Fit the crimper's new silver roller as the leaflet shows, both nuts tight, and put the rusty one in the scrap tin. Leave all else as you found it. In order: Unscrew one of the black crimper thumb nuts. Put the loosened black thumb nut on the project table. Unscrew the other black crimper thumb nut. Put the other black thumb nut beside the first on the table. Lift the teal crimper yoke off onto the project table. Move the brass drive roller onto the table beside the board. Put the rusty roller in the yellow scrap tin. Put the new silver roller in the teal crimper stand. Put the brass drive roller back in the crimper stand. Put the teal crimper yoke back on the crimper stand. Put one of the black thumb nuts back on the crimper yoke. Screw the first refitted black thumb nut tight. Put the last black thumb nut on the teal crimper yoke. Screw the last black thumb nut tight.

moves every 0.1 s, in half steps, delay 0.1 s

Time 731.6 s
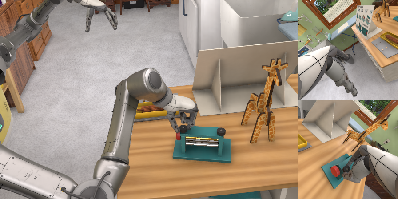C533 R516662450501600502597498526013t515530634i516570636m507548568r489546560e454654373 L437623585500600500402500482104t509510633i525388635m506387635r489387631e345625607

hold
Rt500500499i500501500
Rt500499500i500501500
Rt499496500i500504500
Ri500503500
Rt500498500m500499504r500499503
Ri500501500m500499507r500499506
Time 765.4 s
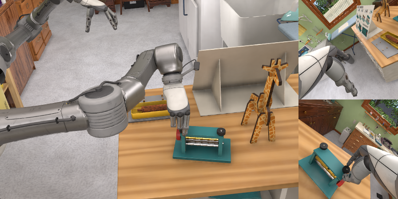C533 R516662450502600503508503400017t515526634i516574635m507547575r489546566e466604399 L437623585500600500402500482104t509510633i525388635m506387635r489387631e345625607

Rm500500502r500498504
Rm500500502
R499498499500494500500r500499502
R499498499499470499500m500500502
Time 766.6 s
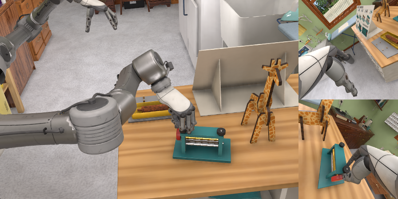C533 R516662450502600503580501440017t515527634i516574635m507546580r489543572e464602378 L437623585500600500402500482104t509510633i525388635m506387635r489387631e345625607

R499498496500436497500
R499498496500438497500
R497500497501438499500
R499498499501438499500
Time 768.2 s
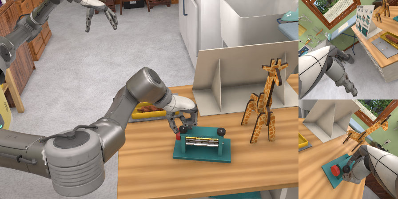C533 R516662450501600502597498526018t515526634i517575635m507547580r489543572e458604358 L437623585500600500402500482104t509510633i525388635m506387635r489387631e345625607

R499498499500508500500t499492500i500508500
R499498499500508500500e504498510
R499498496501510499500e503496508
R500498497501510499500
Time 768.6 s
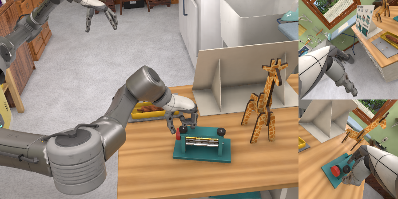C533 R516662450501600502598498520031t513518634i517584635m507547580r489543572e459603359 L437623585500600500402500482104t509510633i525388635m506387635r489387631e345625607

R499498499500508500500
R499498499500508500500
hold
hold
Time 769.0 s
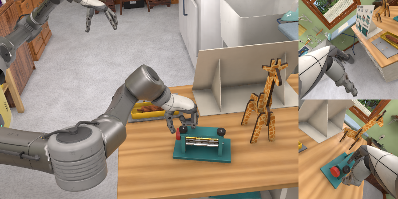C533 R516662450502600502599498514032t513517634i517584635m507547580r489543572e459603360 L437623585500600500402500482104t509510633i525388635m506387635r489387631e345625607

hold
hold
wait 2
R499498499500490500500
R499498499500470500500
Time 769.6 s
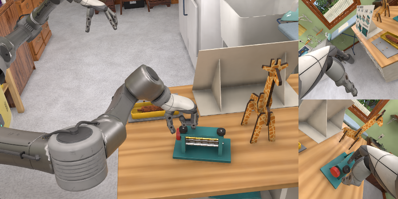C533 R516662450502600502599498517032t513517634i517584635m507547580r489543572e459603360 L437623585500600500402500482104t509510633i525388635m506387635r489387631e345625607

R499498496499452499500
R500498494500446497500
R499498496501444499500
R499496496501444499500
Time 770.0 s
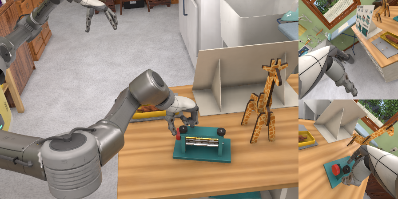C533 R516662450502600502586497551032t513517634i517584635m507547580r489543572e456603354 L437623585500600500402500482104t509510633i525388635m506387635r489387631e345625607

R500496497500446497500
R500498497500448497500
R500498497501448499500
R500498497500448500500
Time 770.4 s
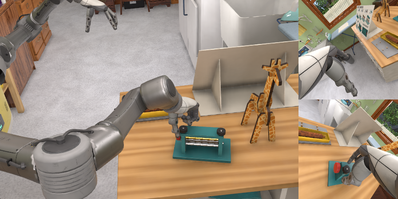C533 R516662450503600502560497580032t513517634i517584635m507547580r489543572e455601352 L437623585500600500402500482104t509510633i525388635m506387635r489387631e345625607

R500496497500450500500
R499496499499452499500
R496498499500454497500
R497498497499452499500
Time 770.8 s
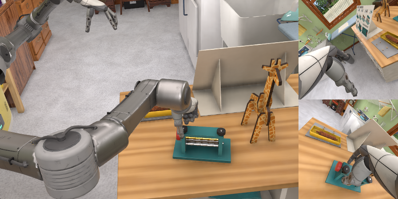C533 R516662450503600503528497596032t513517634i517584635m507547580r489543572e456602355 L437623585500600500402500482104t509510633i525388635m506387635r489387631e345625607

R499498496499448499500
R499498499499446499500
R499500499500460500500
R497498500
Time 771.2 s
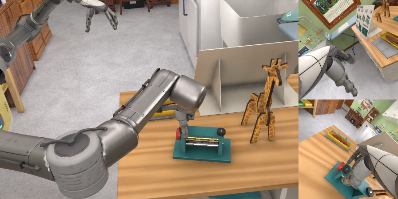C533 R516662450503600503493497600032t513517634i517584635m507547580r489543572e459607360 L437623585500600500402500482104t509510633i525388635m506387635r489387631e345625607

hold
hold
R499498496
hold
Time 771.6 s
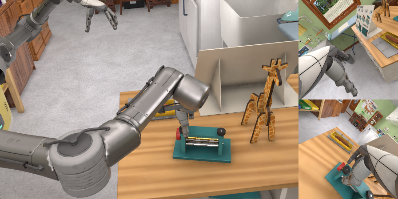C533 R516662450502600503492497600032t513517634i517584635m507547580r489543572e459607361 L437623585500600500402500482104t509510633i525388635m506387635r489387631e345625607

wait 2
R497498497t501503500
Rt501506500i500496500
Rt501507500i500495500
Ri500495500
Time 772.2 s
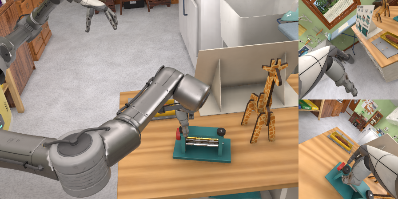C533 R516662450502600503492497600025t514522634i517581635m507547580r489543572e459607360 L437623585500600500402500482104t509510633i525388635m506387635r489387631e345625607

Rt501504500i500495500
Rt501504500i500495500
Rt501504500i500495500
Rt501505500i500495500
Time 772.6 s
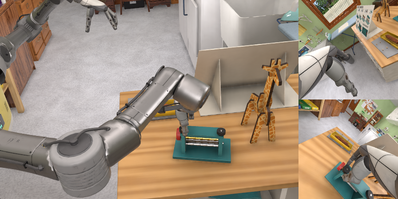C533 R516662450502600503492497600017t515527634i517575635m507547580r489543572e459607360 L437623585500600500402500482104t509510633i525388635m506387635r489387631e345625607

Rt501505500i500495500
Rt501505500i500495500
Rt500500499i500495500
Rt500503499i500497499
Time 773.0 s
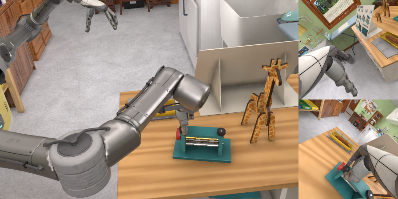C533 R516662450502600503492497600012t515530634i517571636m507547580r489543572e459607360 L437623585500600500402500482104t509510633i525388635m506387635r489387631e345625607

Rt501509498i501492498m500500498r500500498
Rt501515497i501487496m500500496r500500497
Rt501515496i502486496r500500497
Rt501515496i502486496m500500497r500500497
Rt501515496m500500497r500500497
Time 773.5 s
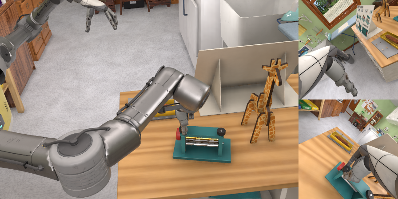C533 R516662450502600503492497600010t515532634i517570635m507547576r489544568e459607360 L437623585500600500402500482104t509510633i525388635m506387635r489387631e345625607

Rt501515496m500500497r500500497
Rt501515496m500500497r500500497
Rt501515496m500500497r500501497
Rt501515496m500500497r500501497
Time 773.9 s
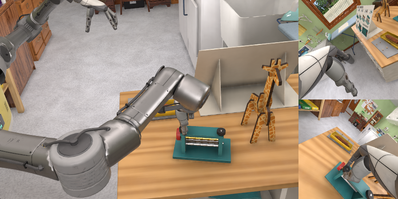C533 R516662450502600503492497600010t515532634i517570635m507547572r489544564e459607360 L437623585500600500402500482104t509510633i525388635m506387635r489387631e345625607

Rt501515496m500500497r500501497
Rt501515496m500501497r500501498
Rt501515496r500501498
R497498497500520500500t501515496m500501499r500501499
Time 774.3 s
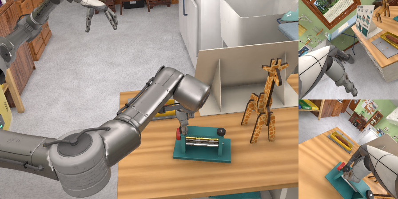C533 R516662450502600503492497600010t515532634i517570635m507548568r489545561e459607360 L437623585500600500402500482104t509510633i525388635m506387635r489387631e345625607

R499498496500550500500t501515496r500501499
R499498496501566501500t501515496
R497498497501568501500t501515496
R497498497503562500500t501514496i502485496
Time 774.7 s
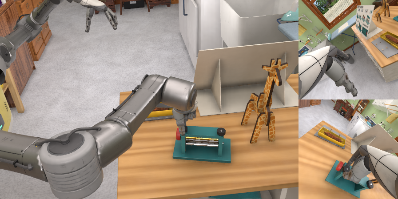C533 R516662450502600502533498594010t516532634i517570635m507548568r489546560e456602354 L437623585500600500402500482104t509510633i525388635m506387635r489387631e345625607

R499498499503556500500t501514496
R499498499503552500500t501514496
R497498497503552500500t501514496
R497500497501560501500t501515496
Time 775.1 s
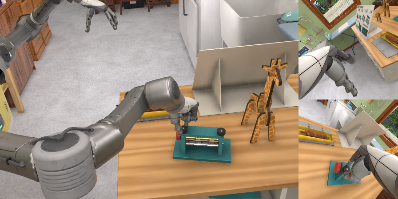C533 R516662450502600503567497574010t516532634i517570636m507548568r489546560e455601352 L437623585500600500402500482104t509510633i525388635m506387635r489387631e345625607

R497500497501572501500t501514496
R499498499501578501500t501514496
R499498499501580501500t501514496
R499500499501578501500t501514496
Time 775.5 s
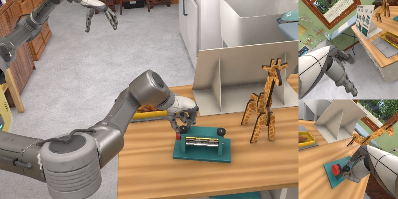C533 R516662450502600503596497529010t516532634i517570636m507548568r489546560e458605357 L437623585500600500402500482104t509510633i525388635m506387635r489387631e345625607

R499498499500576503500t501514496
R499498499500576503500t501515496
R499498499500578503500t501515496
R497498497500580503500t502515496
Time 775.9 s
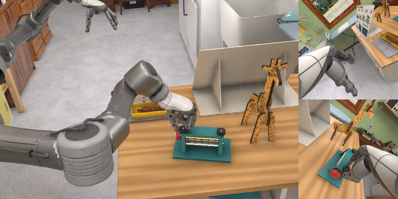C533 R516662450502600504596499473011t515532634i517570636m507548568r489546560e462607369 L437623585500600500402500482104t509510633i525388635m506387635r489387631e345625607

R497500497499582504500t502515496
R496500499499582504500t502515496
R497500500499582504500t502515496
R496500499499580504500t502516496
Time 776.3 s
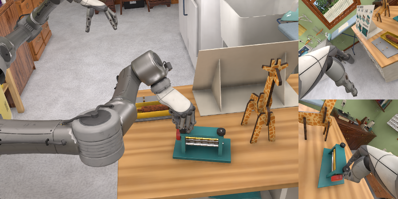C533 R516662450502600504565501424011t515531634i517569636m507548568r489546560e466610385 L437623585500600500402500482104t509510633i525388635m506387635r489387631e345625607

R496498499500574503500t502516496
R497498497501568504500t502516496
R497498497501566504500t502516496
R497498497500548503500t502516496
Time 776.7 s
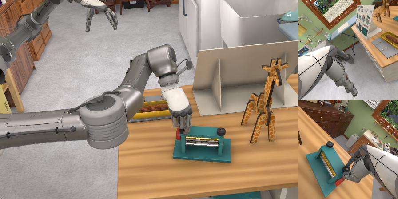C533 R516662450502600503518503402011t515531635i517569635m507548568r489546560e466606397 L437623585500600500402500482104t509510633i525388635m506387635r489387631e345625607

R497498497499522501500t502516495i502487496
R497498497t502515496
Rt502515495
R497498497500500500500t502515496
Rt501507498i501494498
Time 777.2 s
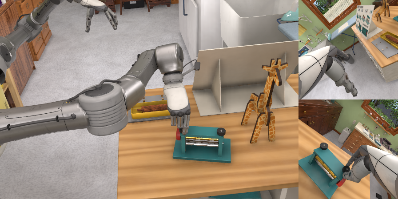C533 R516662450502600502508502400011t515531635i517569635m507548568r489546560e466604400 L437623585500600500402500482104t509510633i525388635m506387635r489387631e345625607

Rt500501500i500501500
Rt500499500
hold
Rt500499500i500501500
Rt500499500
Rt499495500i500506500m500500501r500499501
Rt499492499i500508500m500499506r500498505
Rt498491499i499510500r500497507
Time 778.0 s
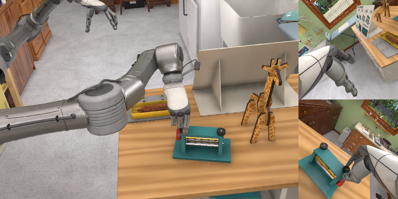C533 R516662450501600502508502400018t515526635i517575635m507548569r489546561e466604400 L437623585500600500402500482104t509510633i525388635m506387635r489387631e345625607

Rt499492500i499508500m499500507r500498507
Rm499500506r500500506
Rt500498500m500500505r500500504
Rm500500503
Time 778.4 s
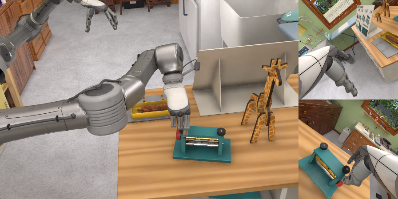C533 R516662450501600502508502400032t513517634i516584635m507547578r489543570e466604400 L437623585500600500402500482104t509510633i525388635m506387635r489387631e345625607

Rr500500501
hold
hold
R499498499500494500500
R499498499500472500500
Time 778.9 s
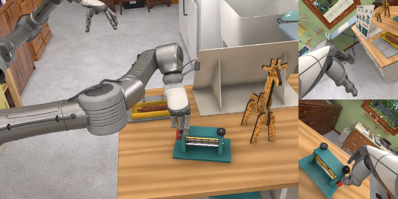C533 R516662450501600502510502401032t513518634i516584635m507547580r489543571e466604400 L437623585500600500402500482104t509510633i525388635m506387635r489387631e345625607

R499498496500450497500
R499498496500438497500
R497498497500436497500
R499498499500436497500
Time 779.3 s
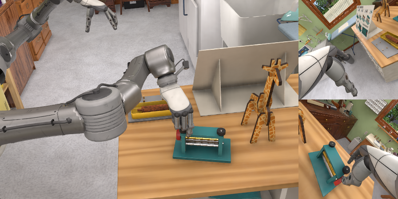C533 R516662450502600502549501413032t513517634i516584635m507547580r489543571e466602391 L437623585500600500402500482104t509510633i525388635m506387635r489387631e345625607

R499498499500438497500
R497500497499438499500
R497500497499438499500
R497498497501438499500
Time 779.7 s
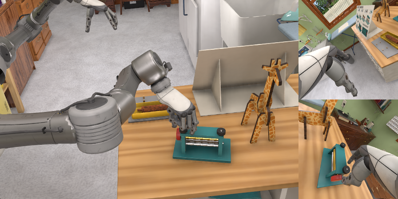C533 R516662450502600501583499444032t513517634i516584635m507547580r489543571e464601380 L437623585500600500402500482104t509510633i525388635m506387635r489387631e345625607

R499498496501436499500
R499498496501436499500
R500498497501438499500
R500500497501438499500
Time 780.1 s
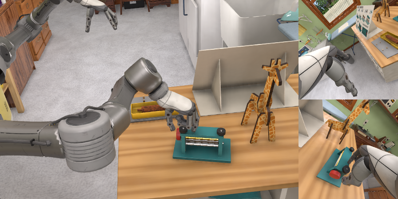C533 R516662450502600501599498487032t513517634i516584635m507547580r489543571e461602367 L437623585500600500402500482104t509510633i525388635m506387635r489387631e345625607

R500498497501436499500
R500498497501436499500
R499498496501438499500
R499498496501438499500
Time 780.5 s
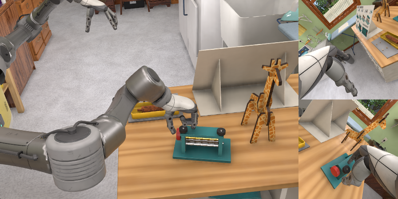C533 R516662450502600501594497533032t513517634i516584635m507547580r489543571e458602357 L437623585500600500402500482104t509510633i525388635m506387635r489387631e345625607

R499498499500512500500
hold
hold
hold
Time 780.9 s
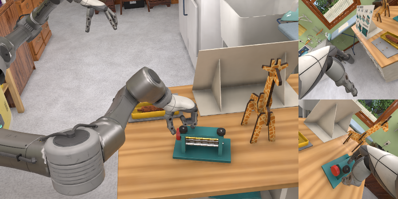C533 R516662450503600501596497528032t513517634i516584635m507547580r489543571e458603358 L437623586500600500402500482104t509510633i525388635m506387635r489387631e345625607

hold
R497498497501504501500t500498500i500502500
R497498497501508501500t499494500i500506500
R499498499500510500500t499491500i500509500
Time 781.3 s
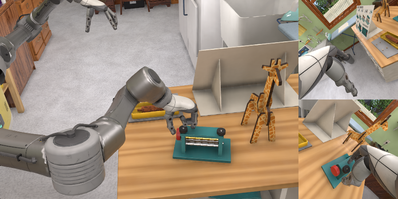C533 R516662450502600501597498526035t513515634i516586636m507547580r489543571e458603358 L437623585500600500402500482104t509510633i525388635m506387635r489387631e345625607

R499498499500508500500t498490500i500510500
R497500497500508500500i500507500e503494508
R497500497500510500500t499496500
R497498497500510500500
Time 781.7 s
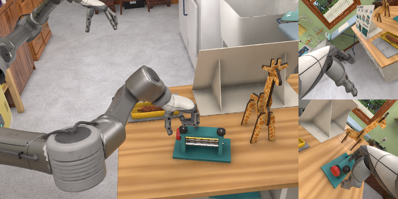C533 R516662450502600501598498519050t511506634i516596636m507547580r489543571e459602360 L437623585500600500402500482104t509510633i525388635m506387635r489387631e345625607

R499496499500508500500
R500498497500506500500
R500498497500504500500
hold
